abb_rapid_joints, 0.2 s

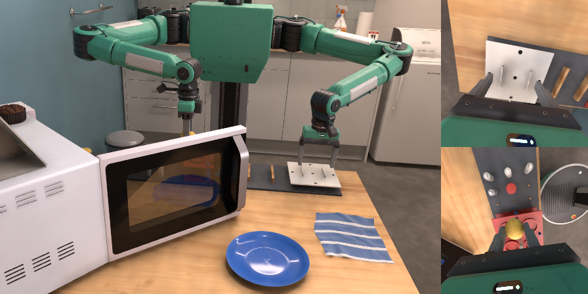R joints 87 33 -97 109 -94 83 -14, 522 -100 148, -1 0 -100, -100 -1 1, 40. L joints 81 62 -100 110 -101 74 -129, 520 329 76, 1 -1 -100, 1 -100 1, 94. Torso joints 604. Base. Camera 1708 94 634, -91 -7 -41, -9 100 4
T_ROB_R: MoveAbsJ [87.4,33.3,-97.0,109.3,-94.5,82.9,-13.9], vmax, fine, tool0;
T_ROB_R: g_MoveTo 40.0;
T_ROB_L: MoveAbsJ [81.1,61.6,-100.3,110.5,-100.9,74.1,-128.6], vmax, fine, tool0;
T_ROB_L: g_MoveTo 93.8;
Set_torso [604.0];
Set_base [0.0,0.0,0.0];

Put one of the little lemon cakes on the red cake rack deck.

T_ROB_R: MoveAbsJ [88.9,26.0,-96.9,104.0,-92.6,83.0,-12.2], vmax, fine, tool0;
T_ROB_R: g_MoveTo 37.6;
T_ROB_L: MoveAbsJ [81.9,61.5,-101.3,110.5,-100.7,73.7,-128.5], vmax, fine, tool0;
Set_base [0.1,0.2,0.0];
